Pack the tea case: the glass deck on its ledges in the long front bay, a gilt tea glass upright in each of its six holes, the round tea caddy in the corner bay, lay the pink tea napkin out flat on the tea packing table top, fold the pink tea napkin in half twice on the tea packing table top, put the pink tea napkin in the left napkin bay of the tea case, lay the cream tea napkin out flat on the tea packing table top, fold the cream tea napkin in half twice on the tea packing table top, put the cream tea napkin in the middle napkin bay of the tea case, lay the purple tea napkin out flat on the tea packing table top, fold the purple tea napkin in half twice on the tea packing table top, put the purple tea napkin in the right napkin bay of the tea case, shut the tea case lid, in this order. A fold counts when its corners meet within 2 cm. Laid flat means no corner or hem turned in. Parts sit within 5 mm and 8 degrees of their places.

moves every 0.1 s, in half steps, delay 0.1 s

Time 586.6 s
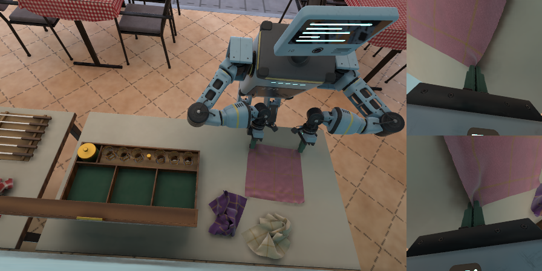C560 R583755380497591458494458410003e508704393 L648755375498591459504541591002e725695383

R500498500504500500517 L500498500506500499522
R500496500506500499500 L500496500506500499500
R500494500506500499516 L500496500506500499525
R500496498506500499500 L500496500506500499500
R500498498506500499500 L500496500506500499500
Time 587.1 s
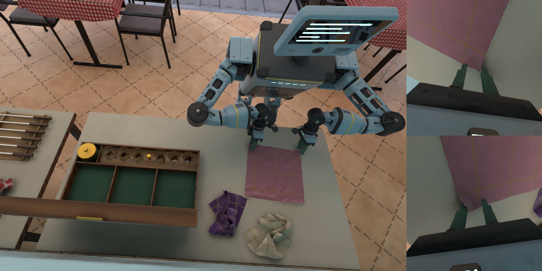C560 R583755380497592462494462408038e508703393 L648754375498593463504537593038e725694383

hold
hold
hold
R500498500
R500492502502498500500 L500492500502498502500
R500480502502496502500 L500480500502496502500
